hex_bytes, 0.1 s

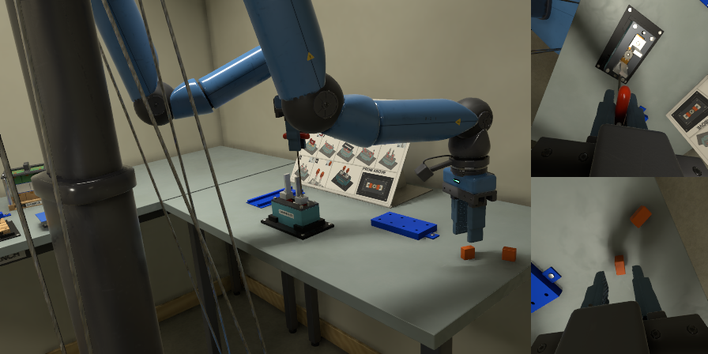R 359 381 823, 0 100 0, 24 0 -97, 34. L 53 224 1057, 0 100 -1, 53 0 85, 16. Base. Camera 1238, -3 27 96, 99 10 0

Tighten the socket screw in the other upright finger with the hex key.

800800800800800800A3B7FF80180E800800800E83800800800
